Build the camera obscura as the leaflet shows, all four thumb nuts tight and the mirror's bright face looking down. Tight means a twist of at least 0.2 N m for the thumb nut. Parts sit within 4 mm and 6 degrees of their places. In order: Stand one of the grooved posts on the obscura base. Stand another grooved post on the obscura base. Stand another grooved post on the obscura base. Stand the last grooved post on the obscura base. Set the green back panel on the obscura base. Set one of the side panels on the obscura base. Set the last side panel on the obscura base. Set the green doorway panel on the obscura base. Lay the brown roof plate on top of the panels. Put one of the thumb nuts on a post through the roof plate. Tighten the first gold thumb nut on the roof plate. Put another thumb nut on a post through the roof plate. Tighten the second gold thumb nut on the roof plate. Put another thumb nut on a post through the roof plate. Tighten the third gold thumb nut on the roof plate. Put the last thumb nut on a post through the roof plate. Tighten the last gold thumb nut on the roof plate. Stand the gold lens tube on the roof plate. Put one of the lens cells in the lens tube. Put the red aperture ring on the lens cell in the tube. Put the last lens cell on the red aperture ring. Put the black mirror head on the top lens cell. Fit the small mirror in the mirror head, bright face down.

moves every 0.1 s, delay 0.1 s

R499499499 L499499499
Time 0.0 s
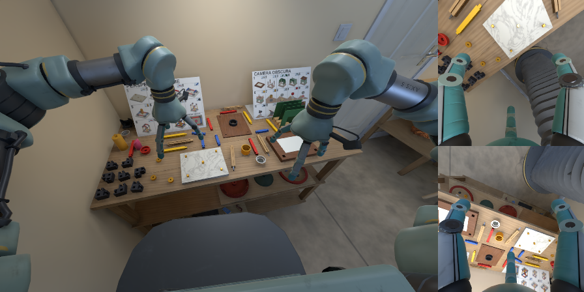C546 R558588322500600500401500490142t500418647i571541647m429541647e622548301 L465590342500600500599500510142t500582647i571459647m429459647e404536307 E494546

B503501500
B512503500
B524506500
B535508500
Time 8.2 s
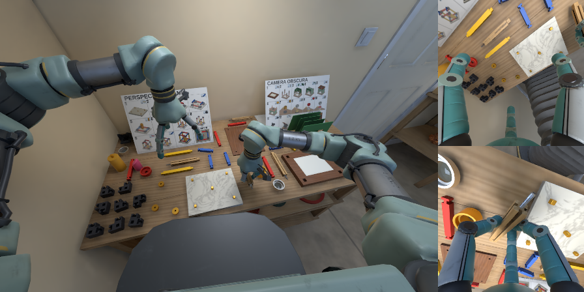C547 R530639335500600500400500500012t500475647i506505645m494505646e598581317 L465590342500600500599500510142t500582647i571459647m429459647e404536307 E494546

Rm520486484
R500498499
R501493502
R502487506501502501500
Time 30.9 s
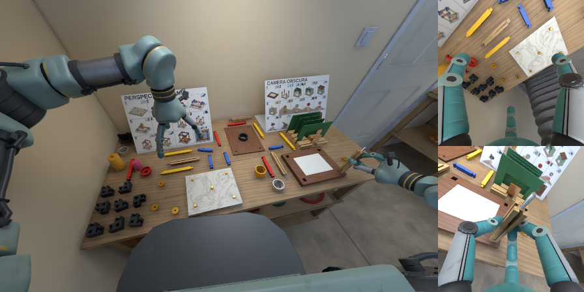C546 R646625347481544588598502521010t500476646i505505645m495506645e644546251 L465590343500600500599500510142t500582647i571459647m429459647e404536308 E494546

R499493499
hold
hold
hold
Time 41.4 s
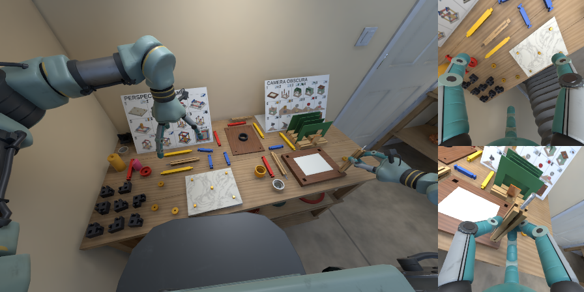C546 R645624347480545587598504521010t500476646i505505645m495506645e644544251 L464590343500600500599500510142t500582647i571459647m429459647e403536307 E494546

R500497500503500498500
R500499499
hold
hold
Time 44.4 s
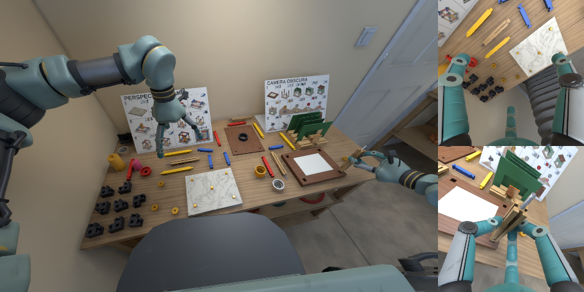C546 R646624348481543588598501521010t500476646i505505645m495506645e644545251 L464590343500600500599500510142t500582647i571459647m429459647e403536307 E494546

R499502498
R500504498
R499506498
R499505498
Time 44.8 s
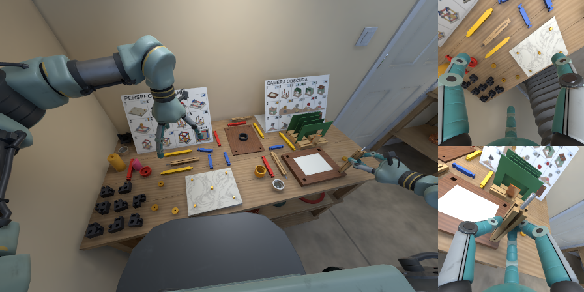C546 R646625347481543588598501521010t500476646i505505645m495506645e644545251 L464590343500600500599500510142t500582647i571459647m429459647e403536307 E494546

hold
R499500499
hold
hold
hold
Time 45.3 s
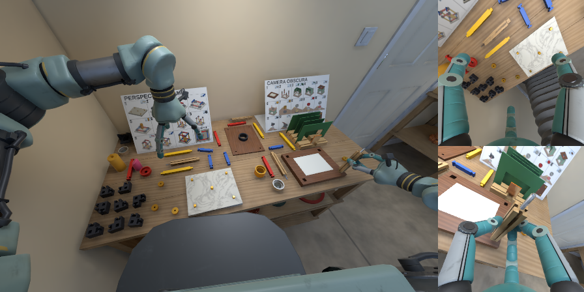C546 R646627347481543588598501521010t500476646i505505645m495506645e644547251 L464590343500600500599500510142t500582647i571459647m429459647e403536307 E494546

R499500498 L496501501500494500500t500492500i493504500m507504500
R499502498 L493504504499487500500t500488500i489506500m511506500
R499504498 L488512509498477500500t500489500i490506500m510506500
R499505498t500516493i485489489m516489488 L485520512497470500500t500491500i491505500m509505500
Rt500506498i495496497m506496497 L482527514496465500500t500494500i490506500m510506500
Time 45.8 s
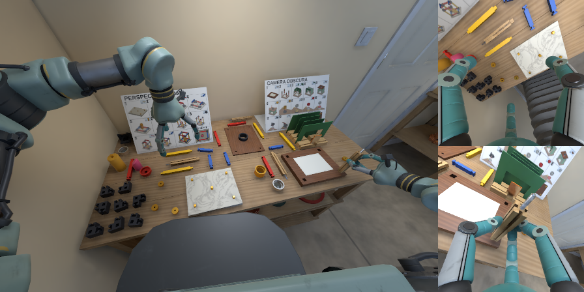C546 R646628347481543588598501521010t500476646i505505645m495506645e644548251 L463591344500600499598500521125t500571647i561465647m439465647e403538308 E494546

R499501497t500499500i501500500m499500500 L482531514496463500500t500495500i490506500m510506500
R500496493t500498500i502501500m498501500 L482532513497462501500t500495500i491506500m509506500
R502492486t500497500i502501500m497501500 L482533512498462501500t500493500i490506500m510506500
R504486476t500497499i503502499m497502499 L482535513499462502500t500492500i490506500m510506500
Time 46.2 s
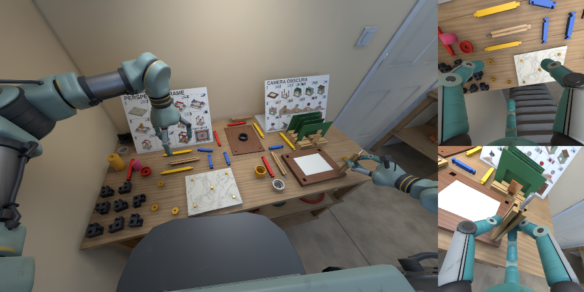C546 R646629347481543588598501521014t500474647i507506646m494507646e644548251 L458599348501600495585502553106t500564647i551470647m449470647e401545308 E494546

R507483466t500489499i518509500m482509500 L483537513500462502500t500492500i490505500m510505500
R511484457500498498500i518509501e497474489 L484538513500462502500t500492500i490506500m510506500
R515489451500495494500t500498500i511505501m489504501 L485538512501462502500t500491500i489506500m511506500
R511496443499489487500t500498501i509504501m491503501 L485540513502462503500t500491500i489506500m511506500
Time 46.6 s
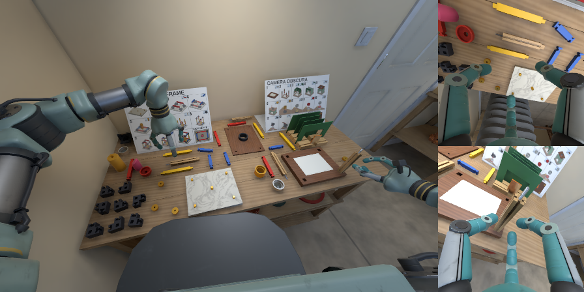C546 R648625337481544588598501521039t500464646i519513646m481513646e644540249 L452613353501600494550505587079t500554647i539478647m461478647e400554308 E494546

R502501437498483479500t500501500 L485541512503462503500t500489500i490506500m510506500
R488505436496479473500t500501500 L485544512503462502500t500488500i495503500m505503500
R476508440495476469500t500504500 L486545511504464502500t500488500i496502500m504502500e502539496
R466510446494474469500m499501500 L488541509503470501500t500494499i498501499m502501499
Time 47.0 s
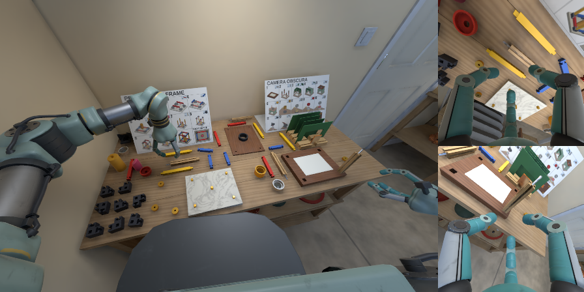C546 R651625321477548585594487533050t500464647i527516646m473516647e642533245 L448625357501600496515504599055t500543647i528484647m472484647e400565308 E494546

R459512452493473469500 L492534506503479501500t500493498i489506496m511506496
R453514457492471471500 L495522504502487501500t500496500i499501500m501500500
R448515462492470473500 L498513501t500494499i494504498m506504498
R443516466491468477500 L499505500501497500500t500486496i487508494m513508494
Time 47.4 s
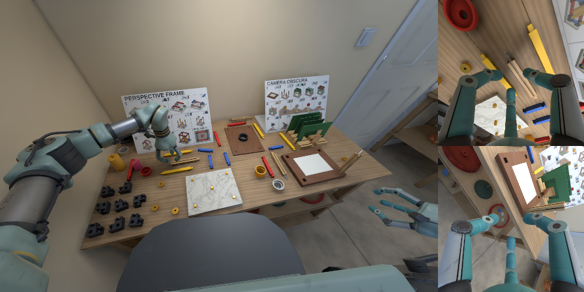C546 R639630302474564572567458561049t500467647i528516647m472517647e640526240 L445639361500600499481501598037t500531646i521488645m479488645e400575306 E494546

R440517469491466482500 Lt500499500i501499500m499500500
R438520471492464488500 Li507495503m493496503
R440523471493464493500
R450524475496469498500
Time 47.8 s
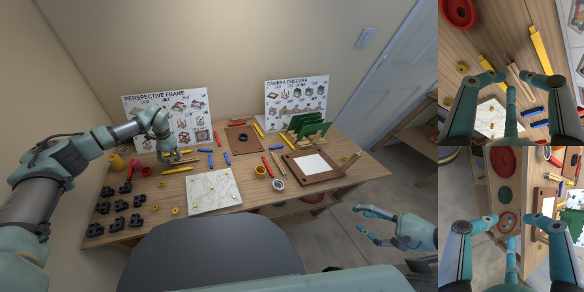C546 R620636291467577555530454583049t500467647i528516647m472517647e639523239 L445641361500600500478500598031t500527645i519489645m481489645e401576306 E494546

R462523480497477500500
R477515488499486501500 Li501500500
R488507493
hold
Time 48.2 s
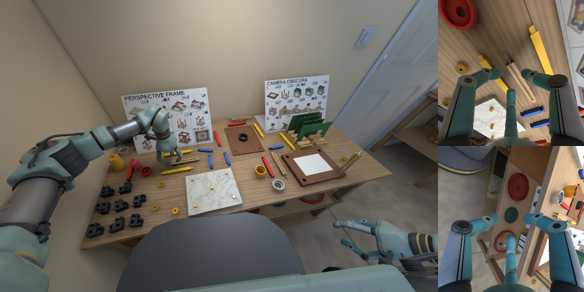C546 R606644284454579540503457590049t500467647i528516647m472517647e641529244 L445641361500600500478500598041t500529646i524485647m476486647e401576306 E494546

hold
R499499499
hold
hold
hold
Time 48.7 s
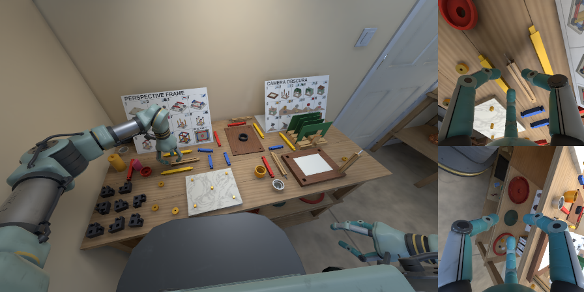C546 R605645284453579539501457590049t500467647i528516647m472517647e641530245 L445641361500600500478500598041t500529646i525486647m476486647e400576306 E494546

R500499499 L499498498
R500500499
hold
L499498499
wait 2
L498507498
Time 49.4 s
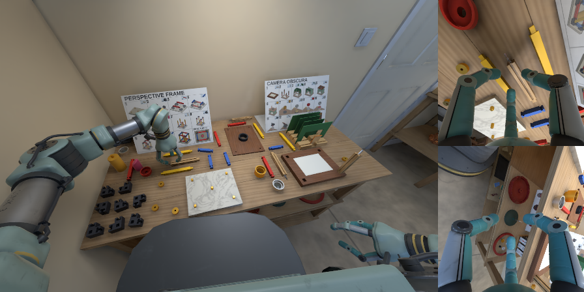C546 R605645284453579539501457590049t500467647i528516647m472517647e642530245 L445640361500600500478500598041t500529646i525486647m476486647e400576306 E494546

R499498499 L498515498500499500500
L498523498
L499525499
L499523499
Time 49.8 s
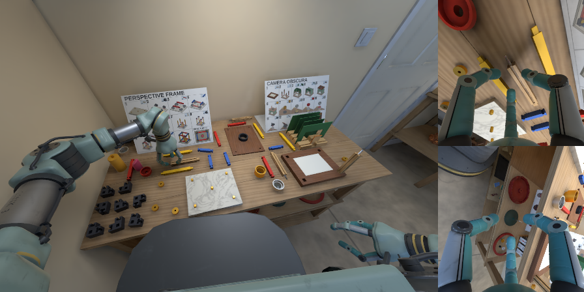C546 R605645284453579539501457590049t500467647i528516647m472517647e642530245 L444644361500600500478500597041t500529646i525486647m476486647e401578306 E494546

L499519499
L499511499
L499506499
hold
